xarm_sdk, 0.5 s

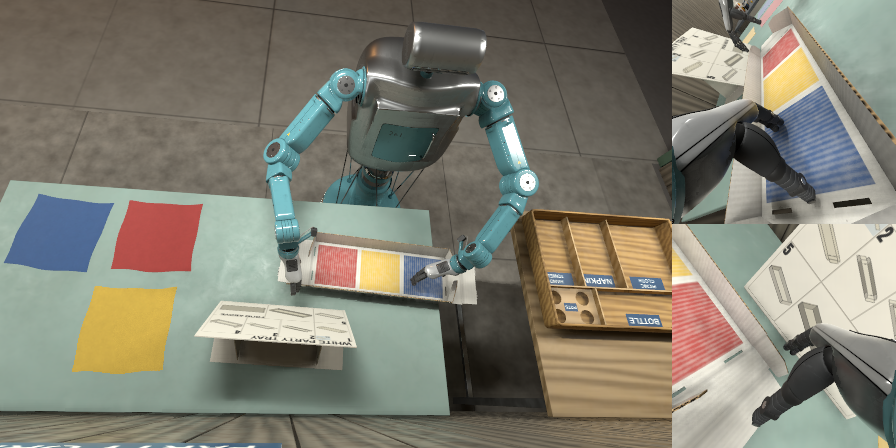R 587 -367 867, -19 -3 -98, 97 17 -19, 96, tips 16 -12 123, 21 104 125, 4 106 125. L 568 122 820, 5 6 -100, -23 97 5, 96, tips 15 12 123, 21 -106 124, 5 -104 126. Base. Camera 960 -376 2076, -42 11 -90, 0 99 13
right.set_servo_cartesian([587.1, -367.4, 867.4, -168.9, -0.3, 99.6])
right.set_gripper_position(850)
right.move_thumb(15.6, -12.0, 123.1)
right.move_index(21.0, 103.8, 124.9)
right.move_middle(4.4, 106.3, 125.4)
left.set_servo_cartesian([568.0, 122.4, 820.2, 177.2, 3.9, -166.8])
left.set_gripper_position(850)
left.move_thumb(14.9, 12.5, 122.9)
left.move_index(21.4, -106.0, 124.1)
left.move_middle(5.0, -104.4, 126.1)
base.move(0.0, 0.0, 0.0)

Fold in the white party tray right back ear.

right.set_servo_cartesian([588.2, -368.3, 847.7, -168.0, 0.0, 99.7])
right.move_thumb(16.3, -11.2, 123.1)
right.move_index(21.0, 105.2, 124.7)
right.move_middle(3.8, 106.9, 125.3)
left.set_servo_cartesian([563.6, 129.0, 804.8, 173.9, 2.9, -167.3])
left.set_gripper_position(775)
left.move_thumb(14.9, 12.5, 123.0)
left.move_index(21.4, -106.5, 123.8)
left.move_middle(5.3, -96.2, 127.5)
base.move(0.1, 0.0, 0.0)
